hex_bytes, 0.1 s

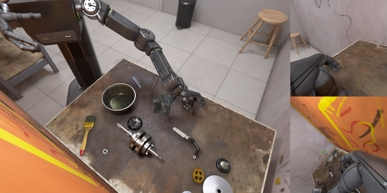R -321 252 426, 93 31 21, 8 39 -92, 81, tips 13 -10 103, 18 89 104, 3 89 105, -11 90 102, -24 88 86. L 252 698 433, 28 80 -53, -89 0 -46, 55, tips 13 -6 105, 20 -73 105, 5 -73 105, -8 -34 55, -18 -33 50. Camera 753, -2 81 59, 100 2 0

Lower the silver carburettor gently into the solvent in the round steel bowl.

80080080080080080000080080080080080080080080080080080080080080080082D80079A800800800513800800800800800800800800800800800800800800800
